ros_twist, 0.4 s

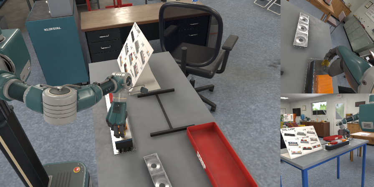R 514 -207 93, 0 -1 -100, -31 -95 1, 19, tips 15 31 124, 24 66 125, 6 65 124, -10 40 61, -21 39 55. Base. Camera 569 -887 828, 4 78 -62, 99 -9 -5

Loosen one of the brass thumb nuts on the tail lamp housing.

twist: {linear: {x: -0.001, y: -0.001, z: 0.001}, angular: {x: 0.01, y: 0.01, z: 1.84}}
gripper: {position: 0.004}
thumb: {thumb_x: 0.000, thumb_y: 0.000, thumb_z: 0.000}
index: {index_x: 0.000, index_y: 0.000, index_z: 0.000}
middle: {middle_x: 0.000, middle_y: 0.000, middle_z: 0.000}
ring: {ring_x: 0.000, ring_y: 0.002, ring_z: -0.010}
little: {little_x: -0.001, little_y: 0.003, little_z: -0.006}
cmd_vel: {linear: {x: 0.000, y: 0.000}, angular: {z: 0.000}}
